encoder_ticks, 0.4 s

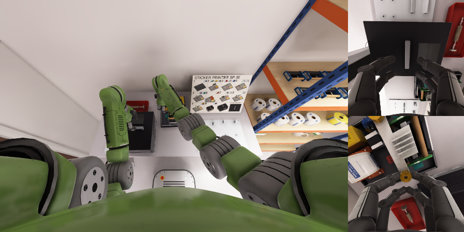R joints -29 38 15 43 141 116 9, 575 77 113, 0 0 -100, -95 32 0, 19, tips 19 -17 146, 18 18 147, -18 7 146, -18 -5 146. L joints 9 -39 83 71 115 153 -74, 409 253 202, 0 0 -100, 100 0 0, 46, tips 18 31 147, 18 -31 147, -18 -31 146, -18 31 147. Torso joints 848. Base. Head 0 60. Camera 100 2 827, 50 0 -87, 0 -100 0
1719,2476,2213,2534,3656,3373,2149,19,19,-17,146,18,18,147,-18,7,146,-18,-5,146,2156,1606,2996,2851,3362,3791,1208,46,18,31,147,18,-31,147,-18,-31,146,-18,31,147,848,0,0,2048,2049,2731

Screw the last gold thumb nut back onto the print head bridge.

1723,2493,2191,2539,3656,3374,2344,5,19,-10,144,18,5,142,-18,-4,141,-18,5,141,2156,1605,2996,2851,3362,3791,1208,46,18,30,147,18,-31,146,-18,-32,146,-18,32,147,848,0,0,2048,2049,2731
